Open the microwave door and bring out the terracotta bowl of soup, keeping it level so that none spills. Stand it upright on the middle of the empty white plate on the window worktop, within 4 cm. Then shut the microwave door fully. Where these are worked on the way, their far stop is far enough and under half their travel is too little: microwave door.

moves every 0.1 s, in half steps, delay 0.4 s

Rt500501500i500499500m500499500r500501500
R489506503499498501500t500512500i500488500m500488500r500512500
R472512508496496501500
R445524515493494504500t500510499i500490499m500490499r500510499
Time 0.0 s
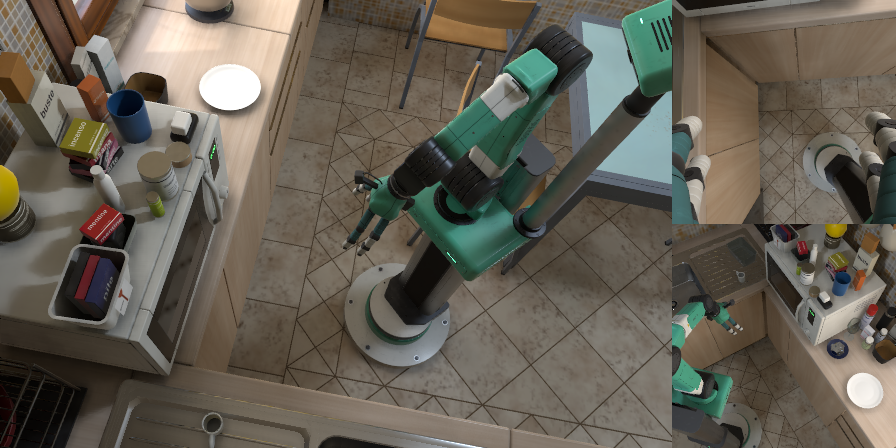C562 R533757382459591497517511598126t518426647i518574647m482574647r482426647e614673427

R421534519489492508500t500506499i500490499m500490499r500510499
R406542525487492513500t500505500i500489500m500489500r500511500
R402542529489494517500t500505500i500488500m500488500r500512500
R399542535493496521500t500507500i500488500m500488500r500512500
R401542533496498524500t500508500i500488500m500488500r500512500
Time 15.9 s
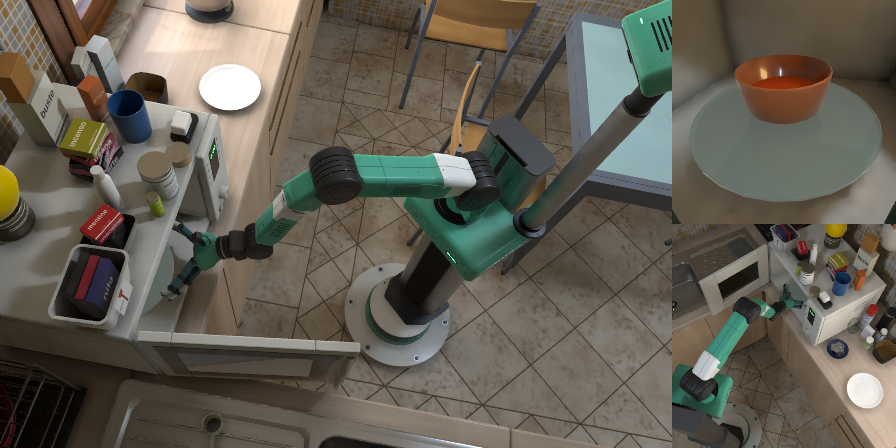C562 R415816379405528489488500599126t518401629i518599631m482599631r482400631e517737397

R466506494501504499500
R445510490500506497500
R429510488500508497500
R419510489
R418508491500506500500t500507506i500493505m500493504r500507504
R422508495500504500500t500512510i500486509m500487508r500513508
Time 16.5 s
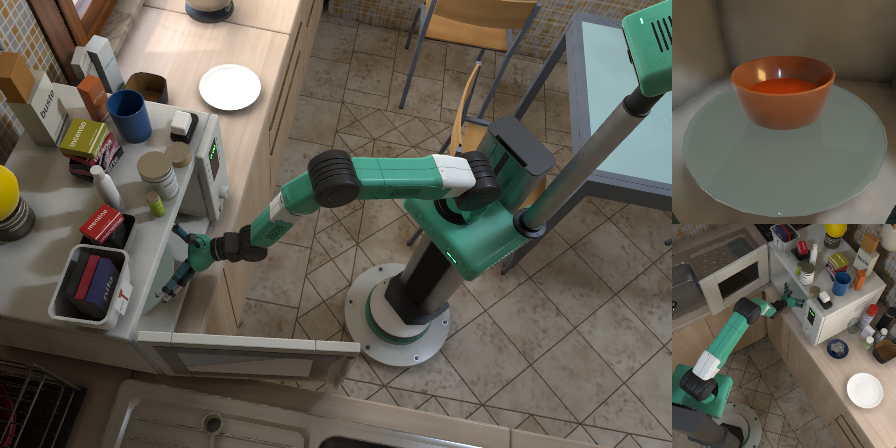C562 R410817378405528491490500600126t518400628i518603628m482601630r482398629e516739397

R429504494r500512507
R446502497t500504503i500496501m500495503r500504502
R462500498t500502502i500497502m500498502r500503502
R479500498t500503502i500491505m500493504r500508505
Rt500501501i500498502m500499501r500502502
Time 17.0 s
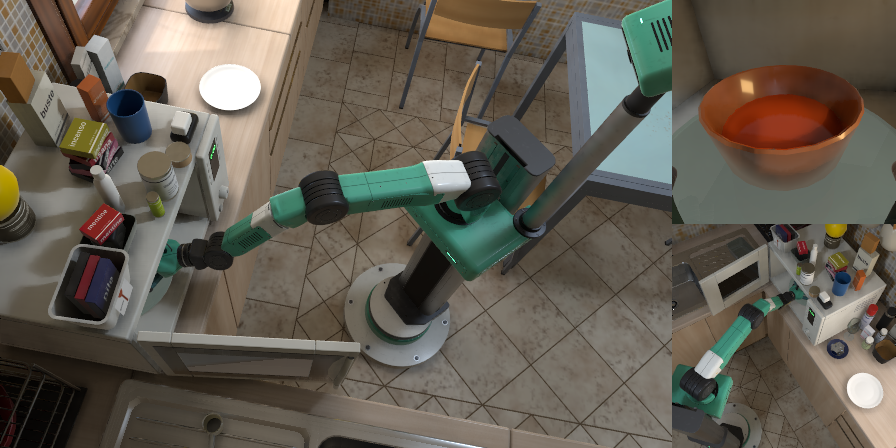C562 R392819376404529495495500600126t518406633i518596633m482594634r482405633e512757395

hold
hold
Rr500499499
Rt500511508i500487508m500488508r500513508
Rt500512508i500487508m500487508
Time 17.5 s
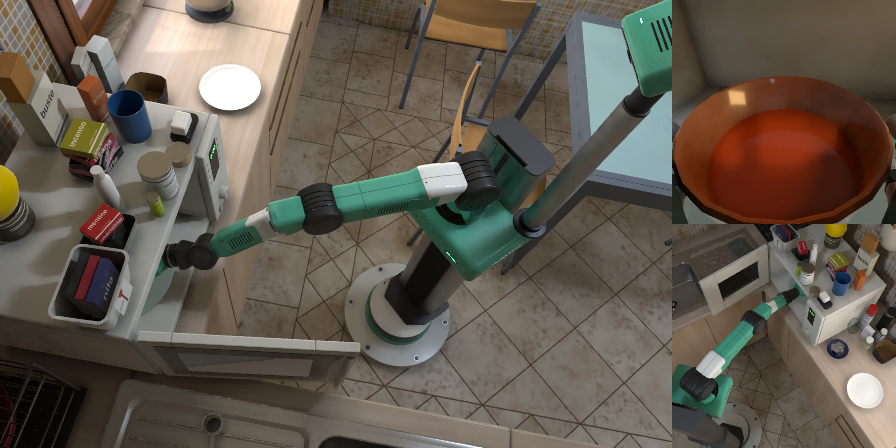C562 R384819376404529495495500600126t518413638i518587639m482587639r482413639e511772396

Rt500513507i500487507m500486507r500513507
Rt500497498i500497501m500486503r500513503
Ri500500499m500488501r500512501
Ri500501500m500488500r500512500
Rt500507503i500493503m500494502r500504502
Rt500518506i500477507m500479505r500519505
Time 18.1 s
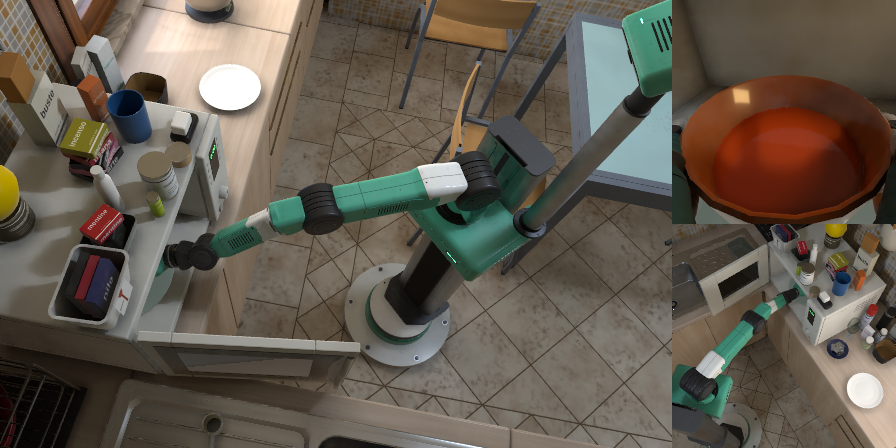C562 R384819375404529495495500600126t518422645i518579644m482576646r482424646e511772396

Rt500526507i500461508m500464504r500535504
Rt500524506i500461507m500458502r500541502
Rm500457502r500542501
Rt500518505i500464506r500542501
Rm500461502
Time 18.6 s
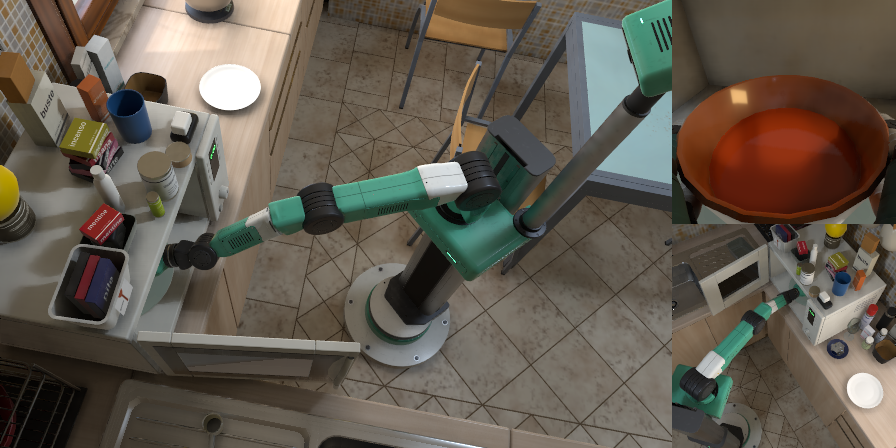C562 R384819376404529495495500600126t518424645i518574645m482566647r482435648e511772396

hold
R499492501
R499482501
R500474500
R501470501
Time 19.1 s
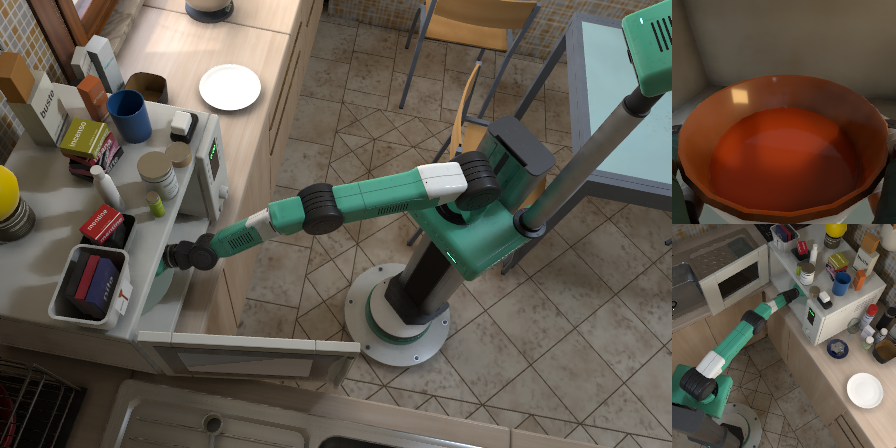C562 R384819376404529495495500600126t518428646i518571646m482565647r482436648e511772396

R503476500
hold
hold
R500496500
hold
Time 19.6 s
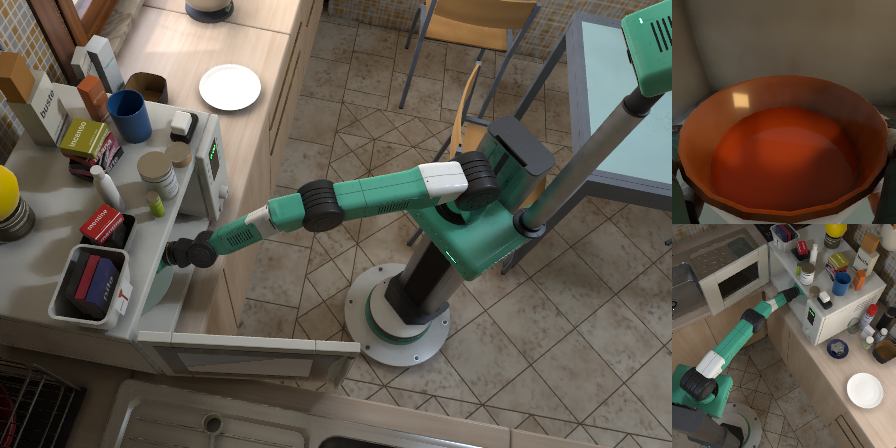C562 R384816376404529495495500600126t518428646i518571646m482565647r482436648e511768396

hold
R514496497
R530494496
R551492492
R567494491500502500500
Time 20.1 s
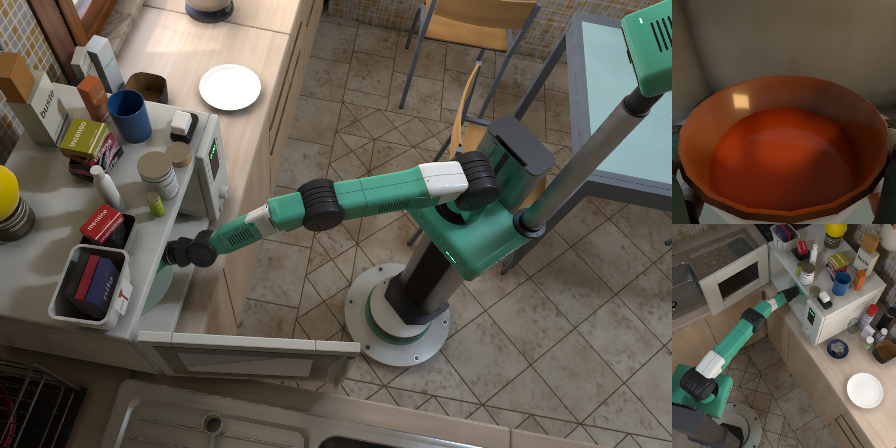C562 R384815376405529495495500600126t518428646i518571646m482565647r482436648e511767396

R584494488
R596492487500502500500
R605492490500504500500
R608492490
R608492492500506500500
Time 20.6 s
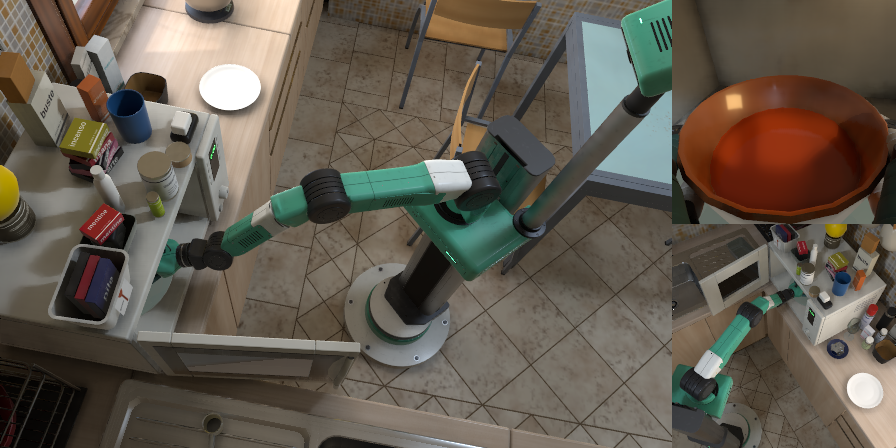C562 R393814374404529495495500600126t518428646i518571646m482565647r482436648e513754394

R609492494500508500500t501518504m500460502
R610492501501510499500
R609490505501510499500
R606490514500512500500t500516505m500459502
R606492522500514500500
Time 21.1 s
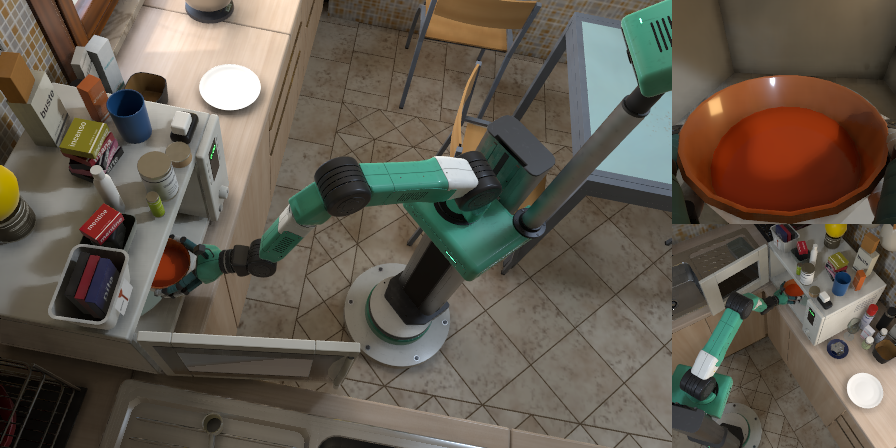C562 R421813372404529498498500600126t518428646i518571646m482565647r482436648e521734389

R603492533500518500500
R599490543500520500500
R590492557501522499500
R581492571503524500500
R567492583501526501500
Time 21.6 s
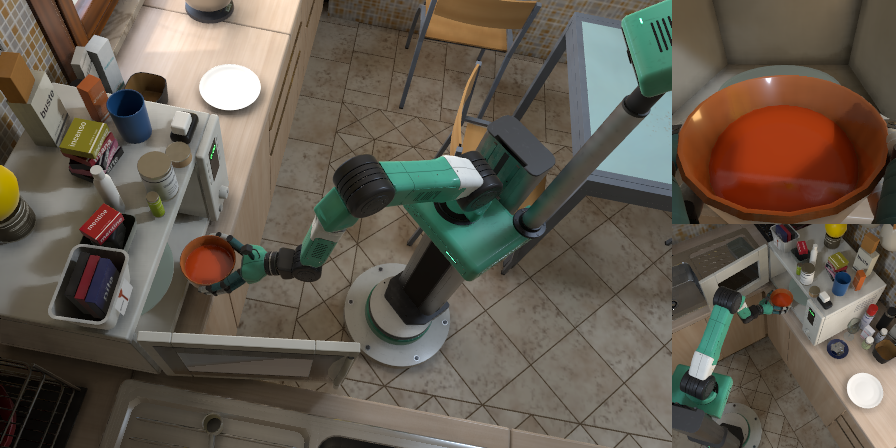C562 R449810375405529507508501600126t518428645i518570646m482565648r482436648e530722382

R559494591500528500500
R547494597501528499500
R542492602501528499500
R533494602500526500500
R527494605501526501500
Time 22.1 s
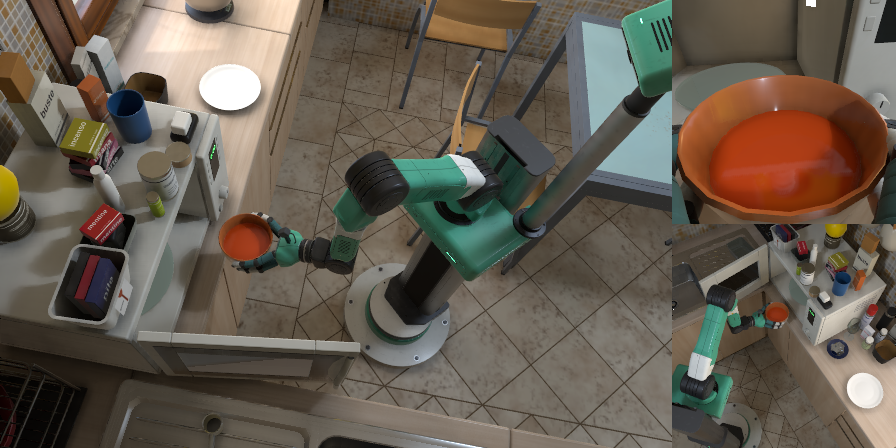C562 R468809390407529523524500597126t518427645i518570646m482565648r482436648e535716380

R522494605503526500500
R518494606500526500500
R513494608500526500500
R508496605500526500500
R502496605500526500500
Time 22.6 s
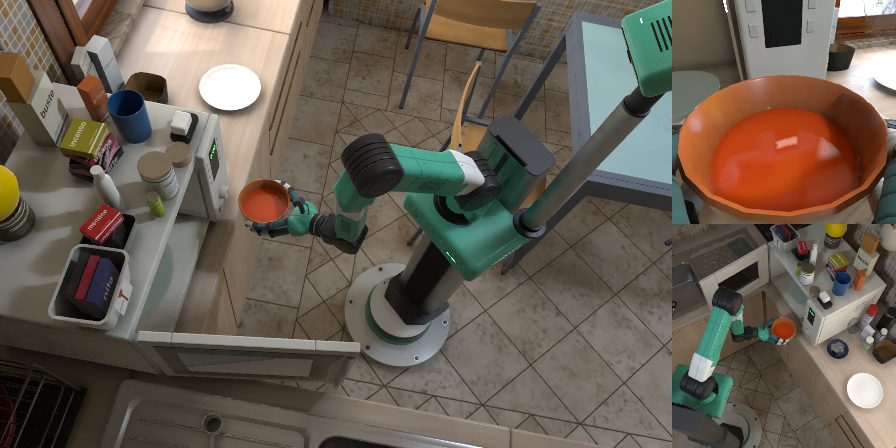C562 R478807418416529545547500588126t518427645i518570646m482565648r482436648e533713389

R498498606500526500500
R491498605500524500500
R484500603500522500500
R477500602501520501500
R471502602500518500500
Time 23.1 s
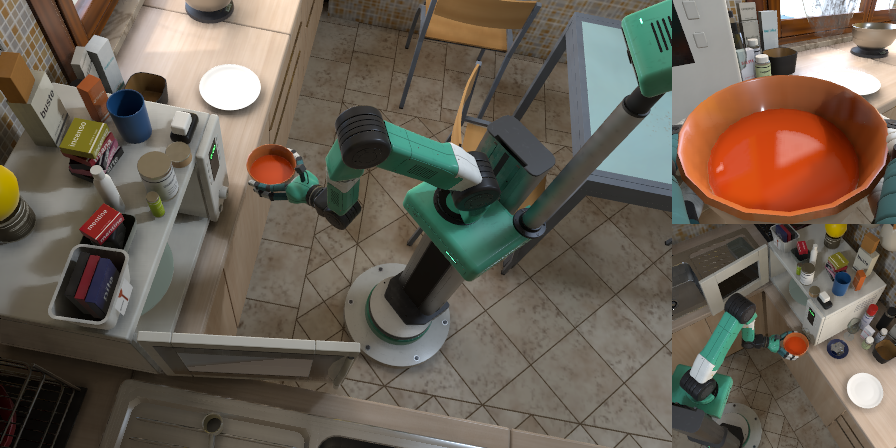C562 R481807443427530561564500577126t518427645i518570646m482565648r482436648e528712405

R464502600500516500500
R461504597500512500500
R458504594500508500500
R454504596500506500500
R454504596500504500500
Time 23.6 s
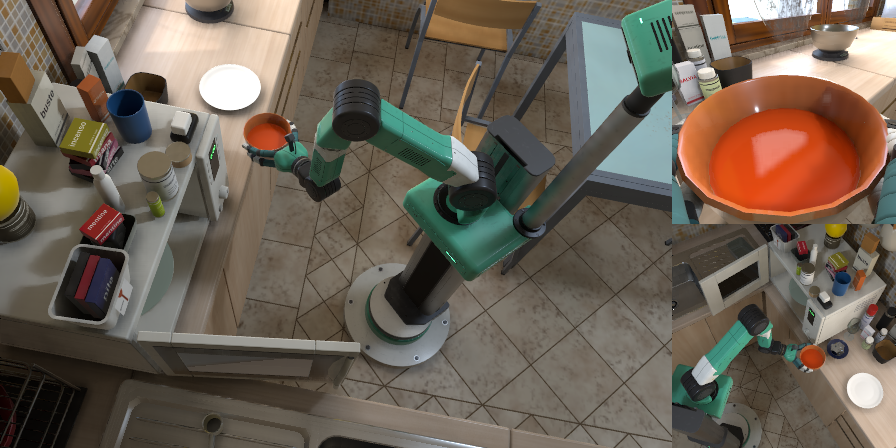C562 R476807471440529574578500563126t518427645i518570646m482565648r482436648e526714424

R453506594501504501500
R451508593
R451510593
R451512593500500500500
R453514592
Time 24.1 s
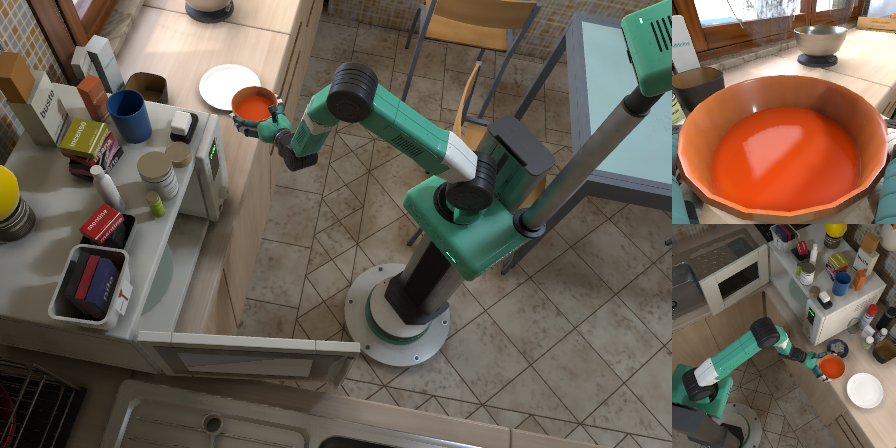C562 R464809499447530579583500556126t518427645i518570646m482565648r482436648e525719440

R451514590
R455516586
R460514576
R466512562
R474508545t500516504
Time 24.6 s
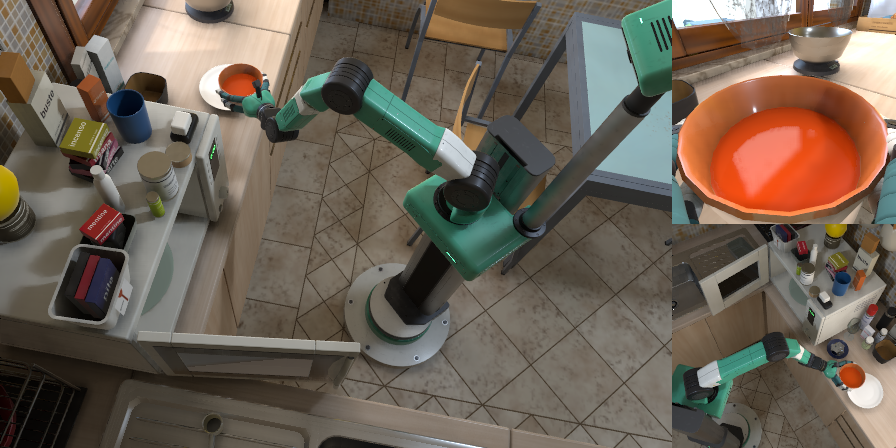C562 R451813523448529580584500554126t518427645i518570646m482565648r482436648e523730455

R483506531
R489502514
hold
hold
hold
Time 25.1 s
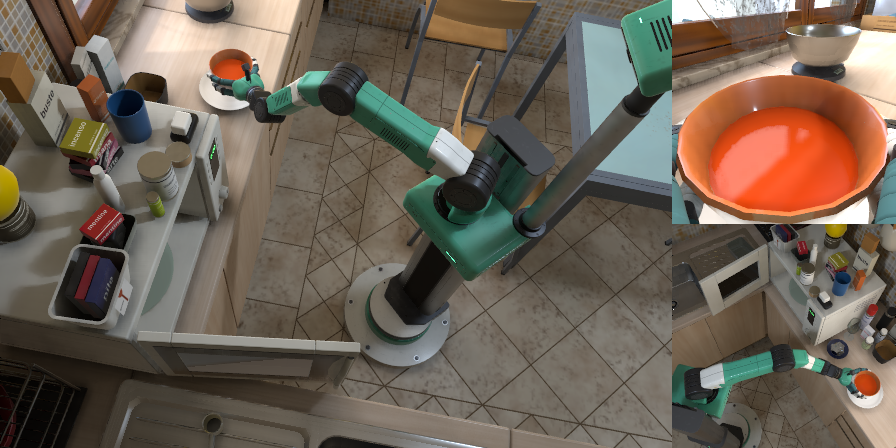C562 R443816540448529580584500554126t518428645i518570646m482565648r482436648e523744465

hold
hold
hold
hold
R501496499
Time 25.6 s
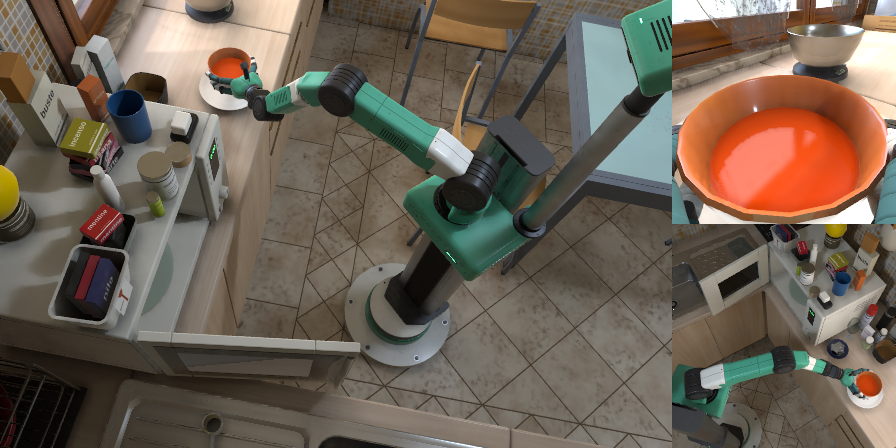C562 R442817542448529580584500555126t518428645i518570646m482564648r482436648e522746466

hold
hold
R497506503
R494518508
R493534513
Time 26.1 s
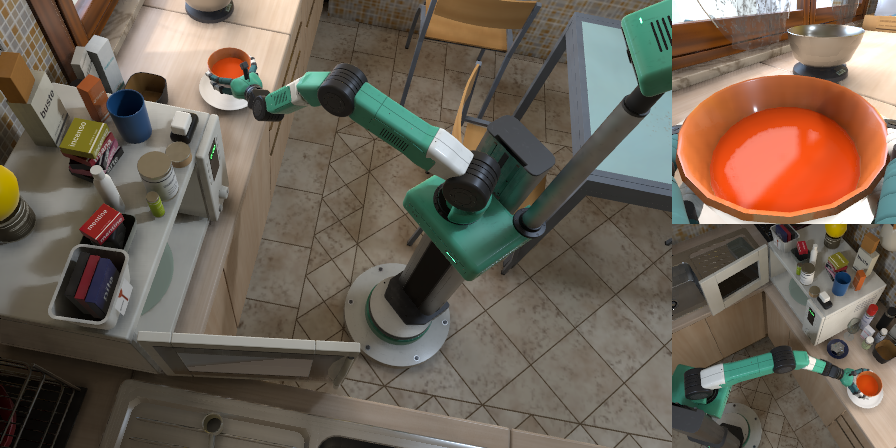C562 R442817542447529580584500555126t518428645i518570646m482564648r482436648e522746466

R493542513
R494544508
R497540506
R499532501
R500520500
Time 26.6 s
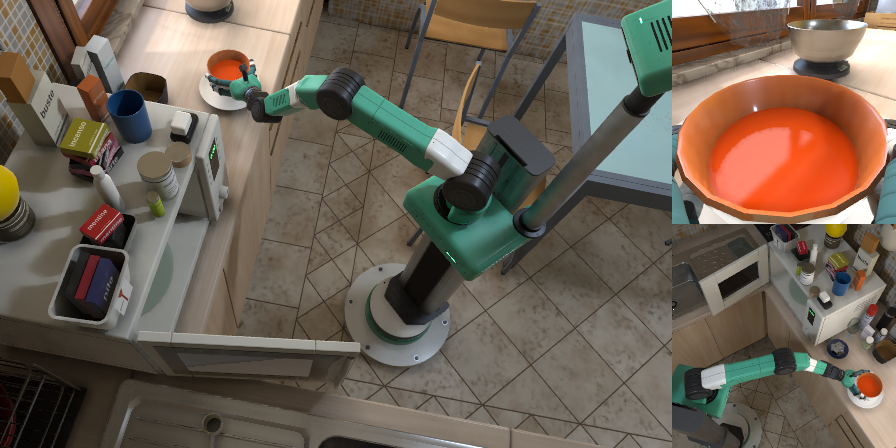C562 R441821543448529580584500555126t518428645i518570646m482564648r482436648e522750467

R501512499
R501510499
hold
R500500500
hold
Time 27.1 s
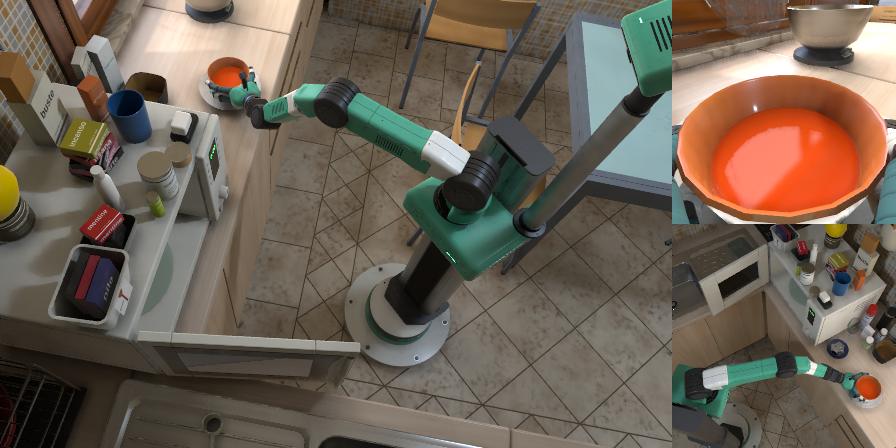C562 R440831545448529580584500555126t518428645i518570646m482564648r482436648e521760468

hold
R500502500t500507502i500482505m500479503r500521503
Rt500501500i500500501m500500501r500500501
Rt500498500i500502500m500502500r500498500
Rt500497501i500503501m500504501r500497501
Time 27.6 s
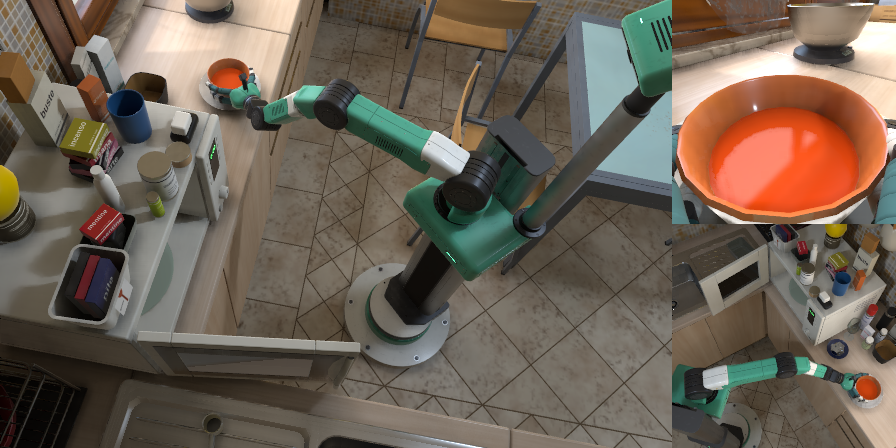C562 R440832545448529580584500555126t518428645i518570646m482564648r482436648e521762468

Rt500493498i500507497m500511497r500490497
Rt500490495i500510494m500516493r500485493
Rt500492495i500510494m500512494
Rt500497498i500504498
Rt500501500i500499500
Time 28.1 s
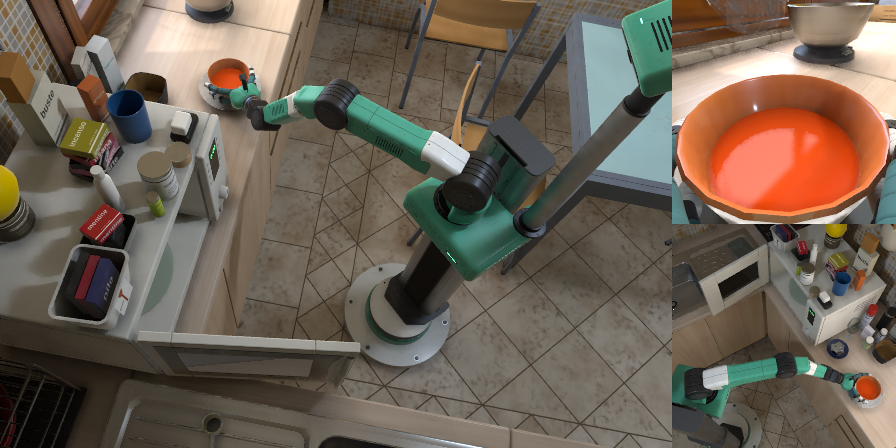C562 R440832545447529580584500555126t518422644i518577645m482570648r482431648e521762468

Rt500502501i500497501
Rr500499500
Rt500501501
hold
hold
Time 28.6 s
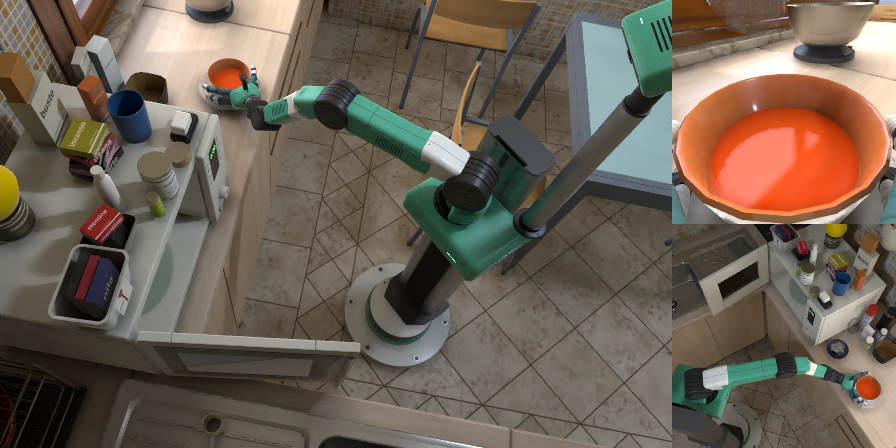C562 R440832545447529580584500555126t518415640i518584641m482583642r482418641e521762468

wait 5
R507496490t500495496i500506496m500506496r500494496
R514492480
R523484463
R532478449499500499500
R543468432497500497500r500500499
R552460418494500497500t500506504i500494504m500491505r500509505
R556452411493500496500t500511508i500488508m500485509r500514508
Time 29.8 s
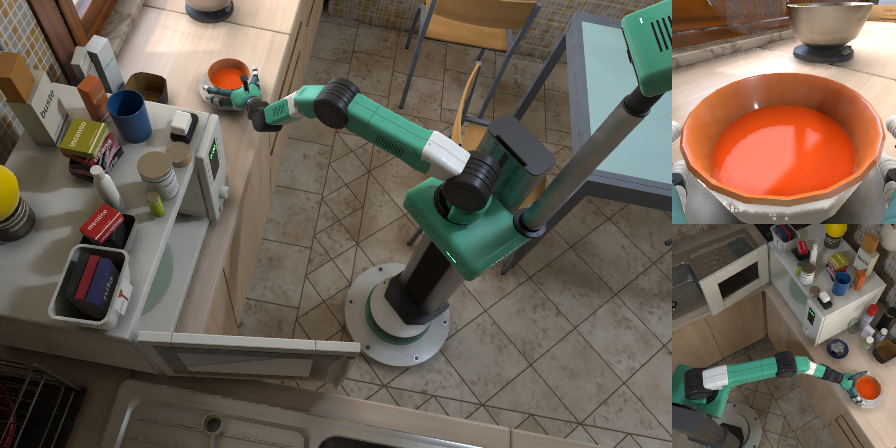C562 R441831543447529580584500555126t518413638i518587638m482587639r482413639e521759467

R554448407493500496500t500511507i500488508r500511507
R553446409492498494500t500510505i500488506m500488504r500510505
R550444406492498494500t500508503i500488504m500488502r500510503
R547442406492496494500t500506501i500489501m500487500r500510501
R546444404493496493500t500505500i500487500m500488500r500513500
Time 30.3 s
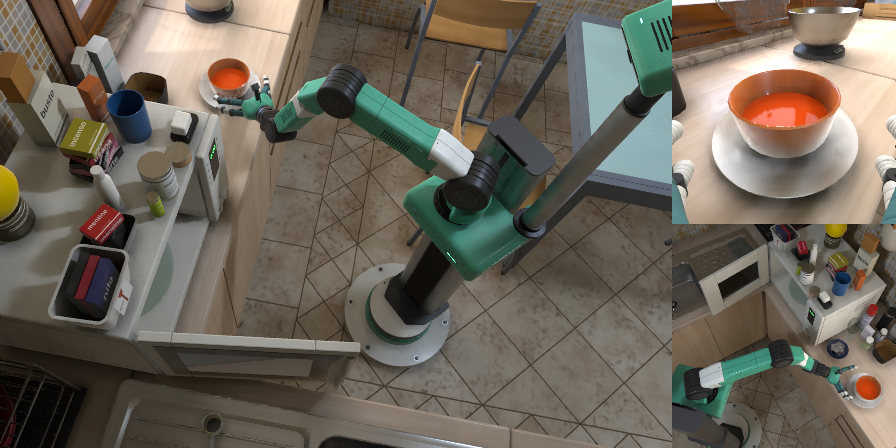C562 R452823525447533579583500556126t518417641i518584641m482582642r482418642e522739459

R543444404493494493500t500506500i500489500m500489500r500512500
R542444406494494494500t500510500i500488500m500488500r500512500
R540444404494492497500t500510500i500488500m500488500r500512500
R539446403494492497500t500509500i500488500m500488500r500512500
R538446398494490494500t500508500i500488500m500488500r500512500
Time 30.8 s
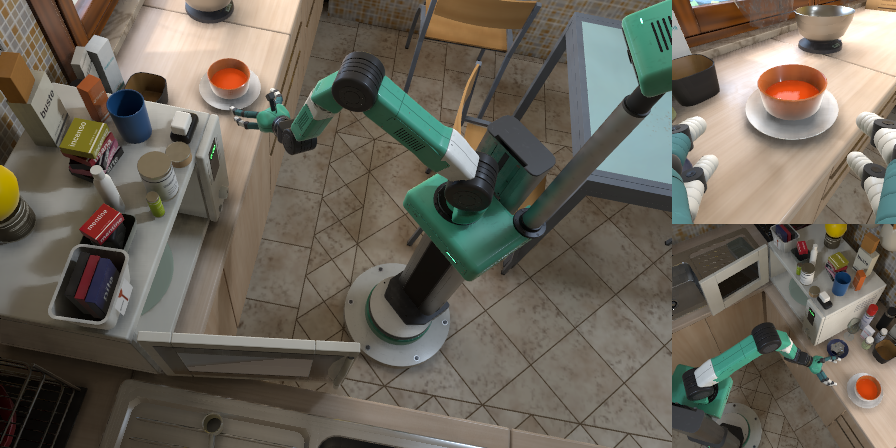C562 R465809501446540574581500558118t518431646i518564647m482561647r482436647e529715445

R536448400494490494500t500509500i500488500m500488500r500512500
R535448398496490496500t500510500i500488500m500488500r500512500
R535450398496490496500t500510500i500488500m500488500r500512500
R535450396496490496500t500510500i500488500m500488500r500512500
R536452397496490496500t500510500i500488500m500488500r500512500
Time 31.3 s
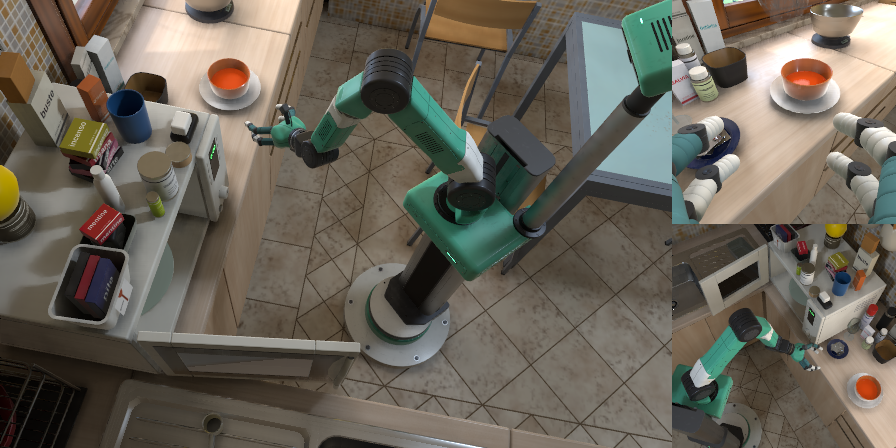C562 R474797479443545569577500563088t518444647i518548647m482545647r482453647e541697429

R535456398496488496500t500512500i500488500m500488500r500512500
R536460397496488496500t500512500i500488500m500488500r500512500
R538460396496490496500t500512500i500488500m500494500r500512500
R539460394496490496500t500512500i500494500m500494500r500506500
R539462394496488496500t500512500i500495500r500505500
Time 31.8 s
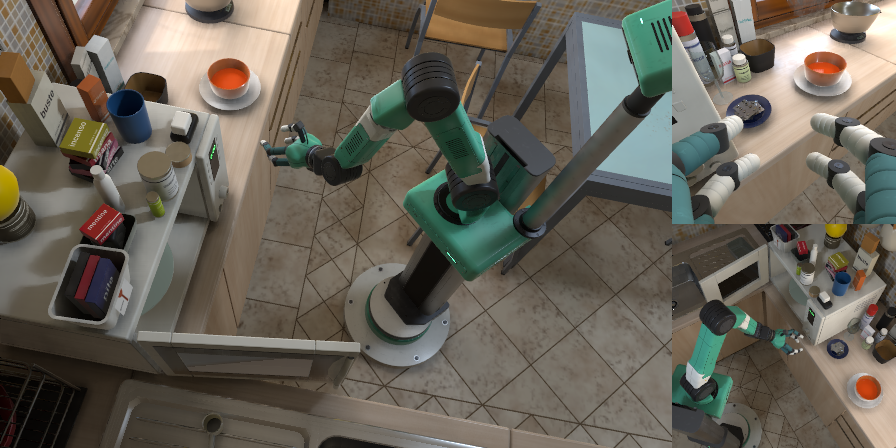C562 R485782450438549561570500571050t518461647i518528647m482525647r482473647e559685415

R540466396496488496500t500507499i500498499m500498499r500502499
R542468394497490494500t500505498i500488496m500489496r500511496
R545468394497490494500t500505500i500499500m500499500r500501500
R546470396496488496500t500507498i500491496m500491496r500509496
R549472396496488496500t500515494i500481490m500481490r500519490
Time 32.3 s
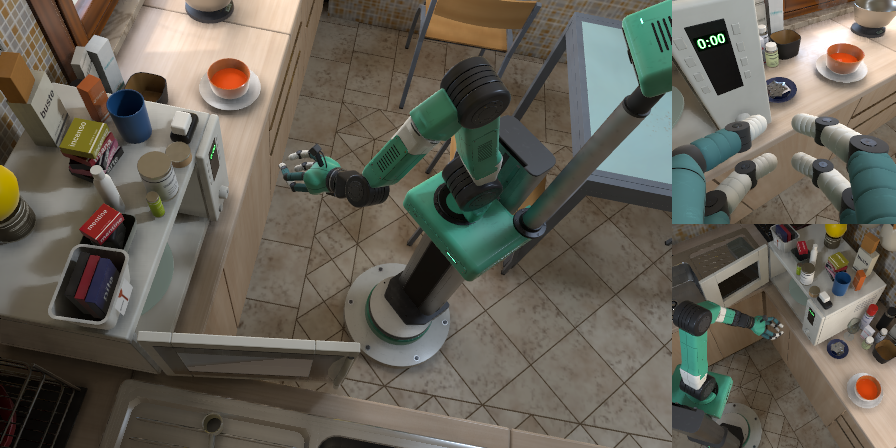C562 R494773426435553554564500577019t518479647i518514647m482514647r482486647e577678408

R549474396497490494500t500500501i500504502m500504502r500496502
R550474394497490494500
R550476397497490494500i500508503m500506502
R550476397497488497500
R552478396497488497500r500499500
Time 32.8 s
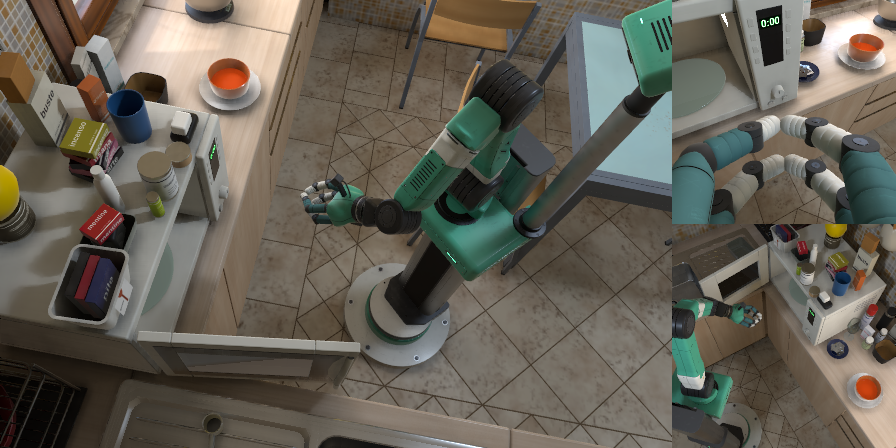C562 R507765396431557545555500584000t518491644i518503643m482505644r482494644e589675405

R552478396497490494500
R550480394497490494500
R550480394499488496500
R550482394499488496500
R549482393499488496500
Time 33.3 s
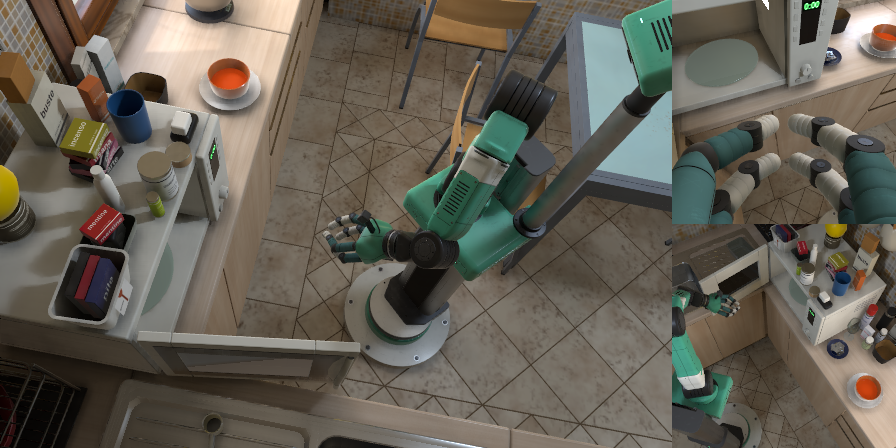C562 R520758370430561537547500588007t518489646i518511646m482512646r482489647e594675399

R546484390499488496500
R543488390499488496500
R539490389497488497500
R532492387497488497500
R521496384499488499500
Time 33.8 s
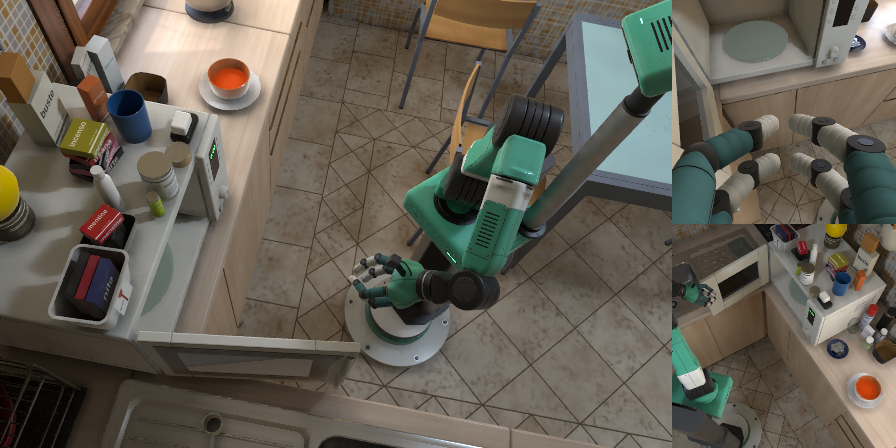C562 R534753343429564529538500593007t518489647i518512646m482512646r482489647e597678389

R508502386499488499500
R488510394499488499500
R470518406499490499500
R445528425500492500500
R427536440499494501500
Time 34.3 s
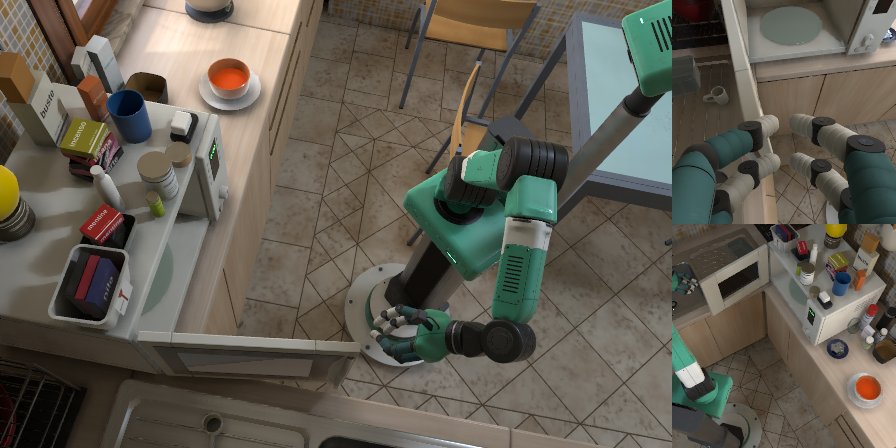C562 R543751314428566521528500596007t518489647i518512646m482512646r482489647e598686371

R408542461499496501500
R398546482499496501500
R400548501
R409546513
R432536519
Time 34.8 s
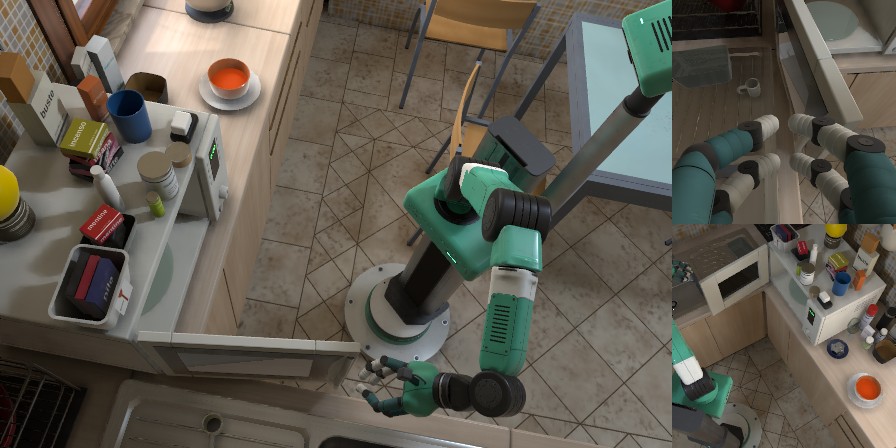C562 R536755292428567516521499598007t518489647i518512646m482512646r482489647e593700354

R455526519
R477514514
R493504504
hold
hold
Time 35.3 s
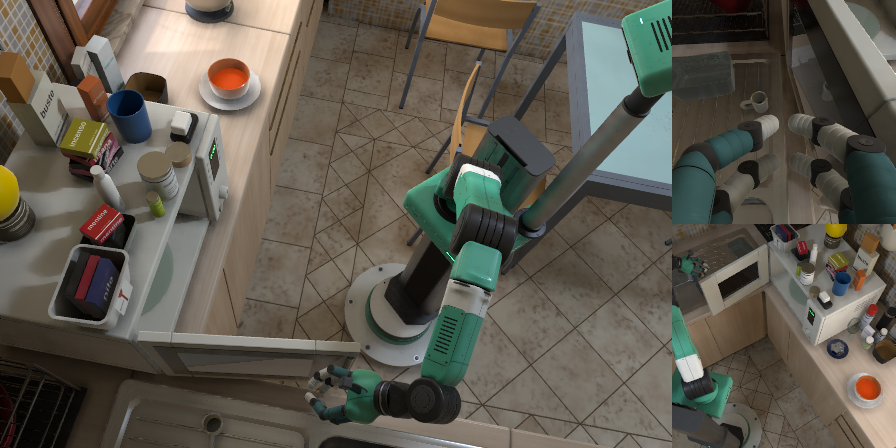C562 R512767290427567515520500598007t518489647i518512646m482512646r482489647e581707350

hold
R500500511
R503500523
R504500530
R504500533500502500500
R505502545
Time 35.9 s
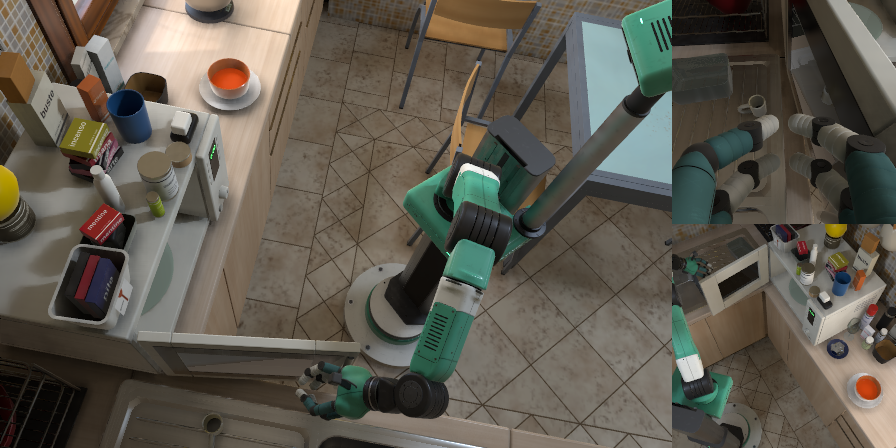C562 R508769292427567514519500598007t518489647i518512646m482512646r482489647e579707351

R507502561501502501500
R506502581500502503500
R502500593500504503500
R496502599
R489502603501504501500
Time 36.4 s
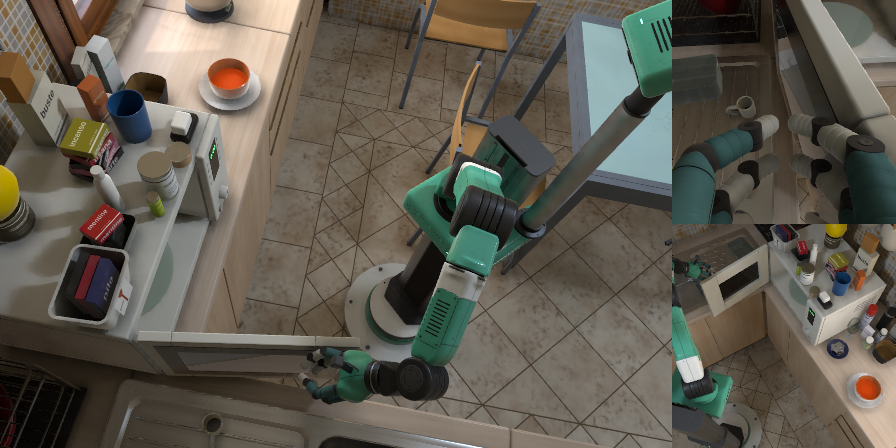C562 R509770301427567515520500598007t518489647i518511646m482512646r482489647e580701356

R484502603
R477504602501502501500
R470504597500502503500
R465504596500502503500
R460502593501502501500
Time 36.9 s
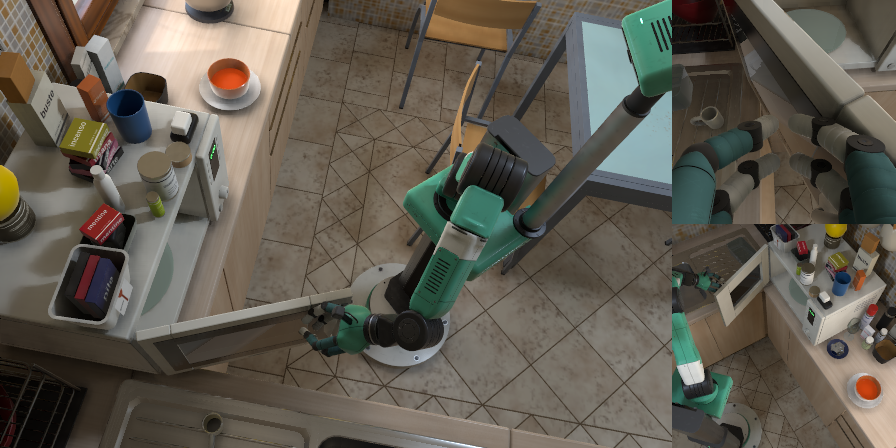C562 R508770326426565517523500597007t518489647i518511646m482512646r482489647e582690371

R454502593503502503500
R447502589
R443504584500502503500
R437502582500502503500
R431502579501500504500
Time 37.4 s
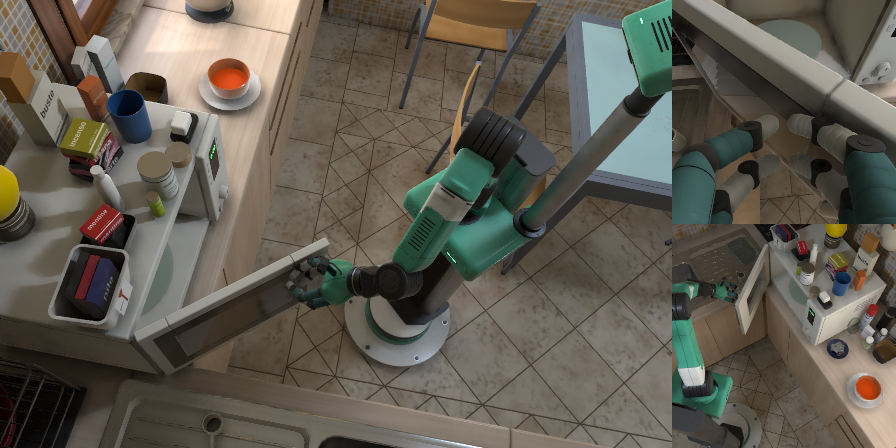C562 R499771351425563518524500597007t518489647i518511646m482512646r482489647e581683385

R427502574
R424504569500498503500
R419504563501498504500
R416504557501496504500
R412504553
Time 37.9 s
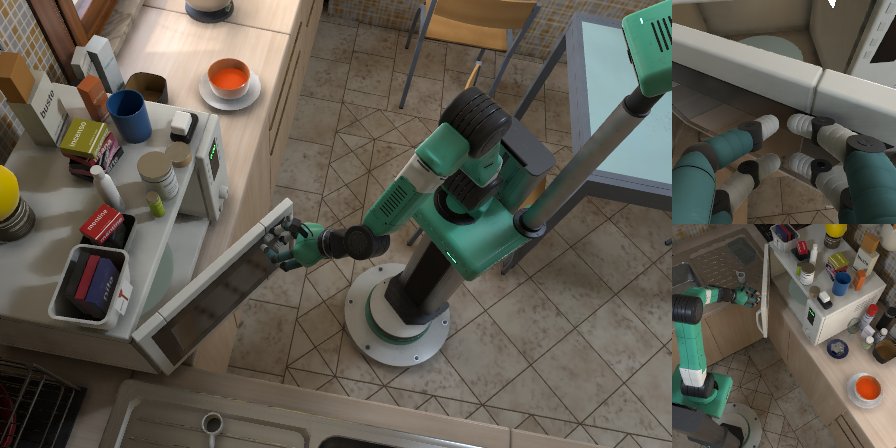C562 R483772372423561519524500597007t518489647i518511646m482512646r482489647e574682394

R412502547500496503500
R418502539501494504500
R428502529501494504500
R442502521500494503500
R455500514500494503500
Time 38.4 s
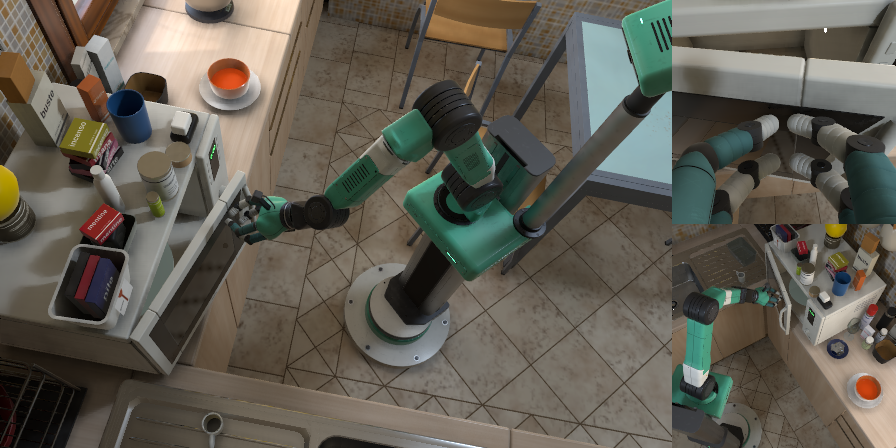C562 R461773387422559518522500598007t518489647i518511646m482512646r482489647e563685399

R466500508
R474500505500496500500
R486500503
hold
Ri500501501
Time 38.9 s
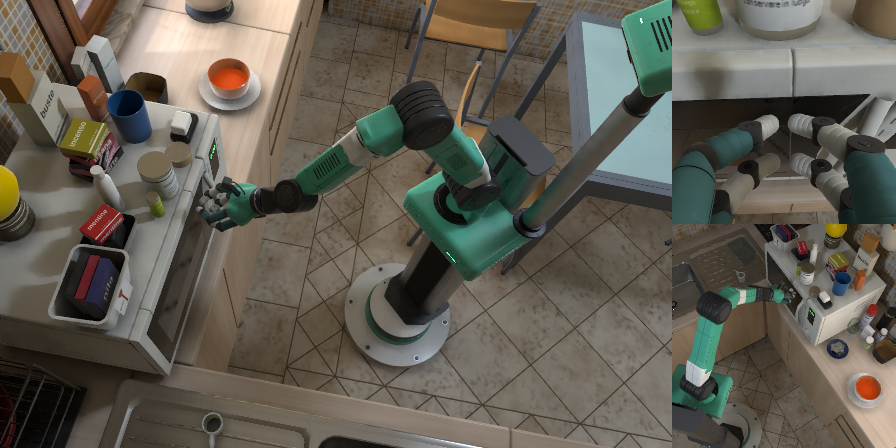C562 R446773393420558514518500598007t518489647i518511646m482512646r482489647e553690403

Rt501499500
Rt501498501
R494494500i500502502
R504488499
R521476496t501484501i500516502m500512500r500487500
R541466493t501471499i500531500m500524500r500475500
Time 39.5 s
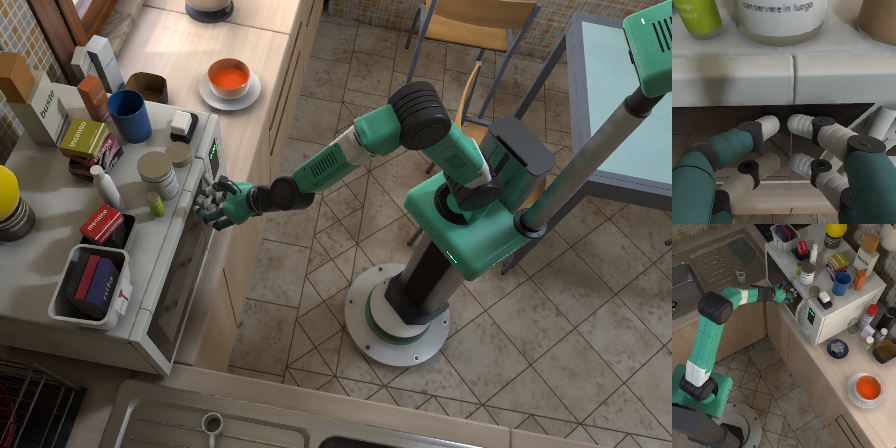C562 R444773393419558513516500599006t518489646i518511646m482512646r482489647e551691403

R558454491500500497500t500467499i500535499m500534500r500466500
R568446489500500494500t499467499i500535499m500537500r500463500
R568444489499500493500t499478500i500526499m500530500r500470500
R561446491499500493500t500485500m500518499r500482499
R550458491499500493500
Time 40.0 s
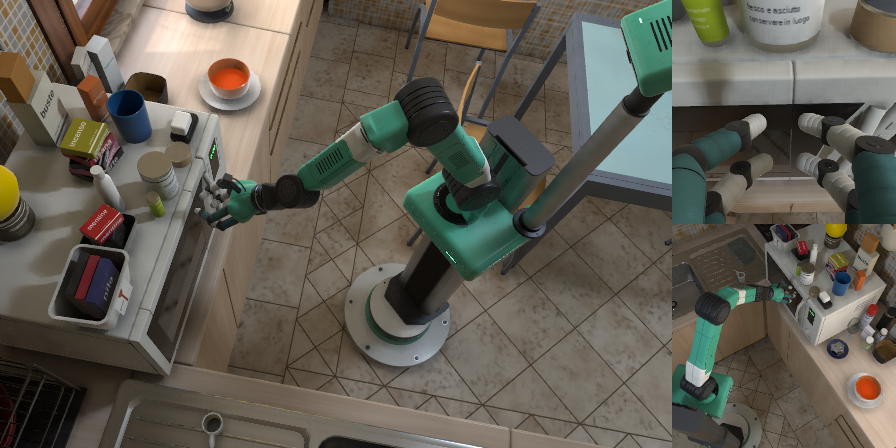C562 R447770393419558513516500599025t519479647i518520648m482518647r482482647e556688404

R535470493
R521482496499500496500
R510492499500500497500t500501500
Rt500501500
hold
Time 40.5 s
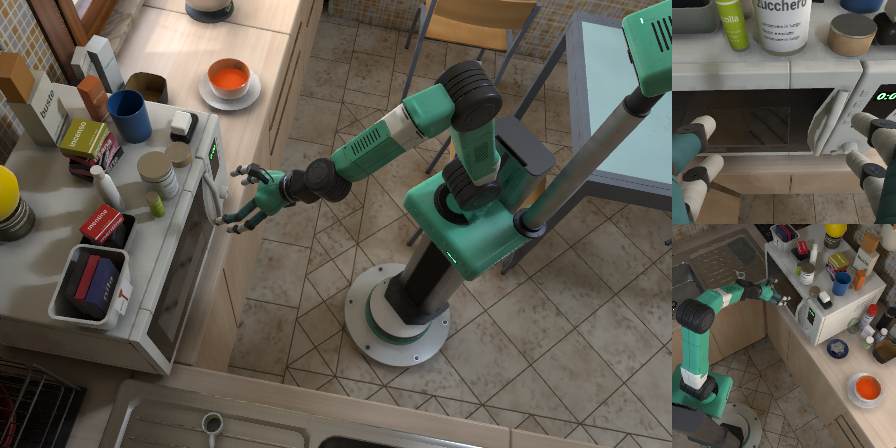C562 R464756390422561512515500599111t519436647i518563647m482562647r482437647e573679407

hold
hold
hold
hold
hold
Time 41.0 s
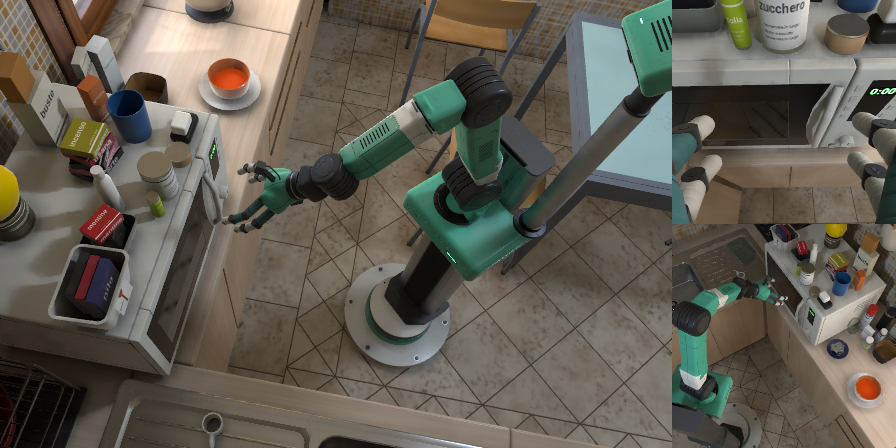C562 R467753390423563512516500599111t519436647i518563647m482563647r482437647e576678408

hold
hold
hold
hold
hold
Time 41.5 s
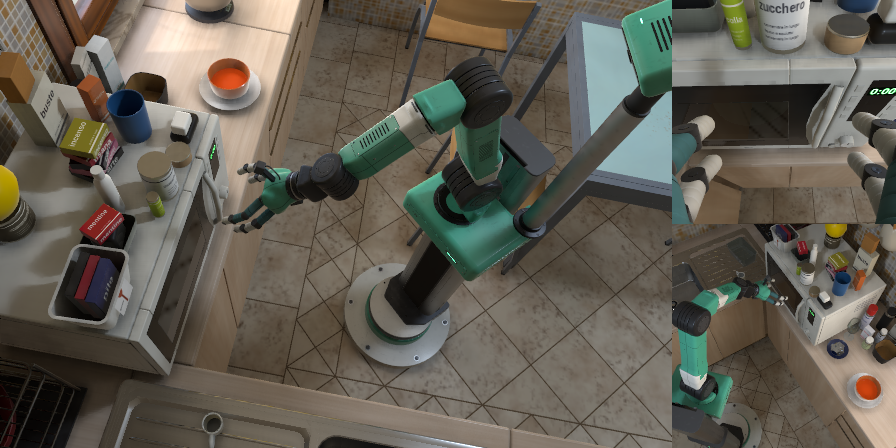C562 R467753390423563512516500599111t519436647i518563647m482563647r482437647e576678408

done
